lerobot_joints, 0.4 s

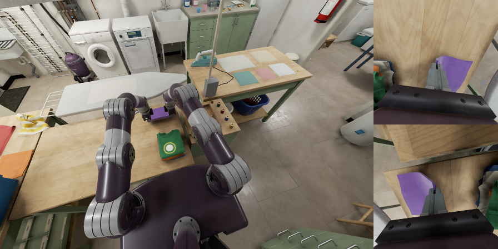R joints -12 76 -14 75 -3 34 -76, 610 -82 891, 16 0 -99, -99 0 -16, 4. L joints -11 75 -14 75 -4 34 -76, 611 87 893, 16 0 -99, 99 0 16, 3. Torso joints 778. Base. Camera 13 -20 1642, 53 -16 -83, -29 -96 0
{"right_j1.pos": -11.7, "right_j2.pos": 75.5, "right_j3.pos": -13.6, "right_j4.pos": 74.6, "right_j5.pos": -3.0, "right_j6.pos": 34.2, "right_j7.pos": -76.1, "right_grip.pos": 4, "left_j1.pos": -11.3, "left_j2.pos": 75.4, "left_j3.pos": -14.2, "left_j4.pos": 75.2, "left_j5.pos": -3.6, "left_j6.pos": 34.4, "left_j7.pos": -75.7, "left_grip.pos": 3, "t1.pos": 778.3, "forward.pos": 0.0, "left.pos": 0.0, "turn_left.pos": 0.0}

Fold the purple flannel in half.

{"right_j1.pos": -11.9, "right_j2.pos": 66.8, "right_j3.pos": -14.0, "right_j4.pos": 80.7, "right_j5.pos": -4.6, "right_j6.pos": 33.6, "right_j7.pos": -74.6, "right_grip.pos": 1, "left_j1.pos": -11.6, "left_j2.pos": 66.7, "left_j3.pos": -14.5, "left_j4.pos": 81.4, "left_j5.pos": -5.7, "left_j6.pos": 33.4, "left_j7.pos": -73.8, "left_grip.pos": 2, "t1.pos": 778.3, "forward.pos": 0.2, "left.pos": 0.1, "turn_left.pos": 0.0}
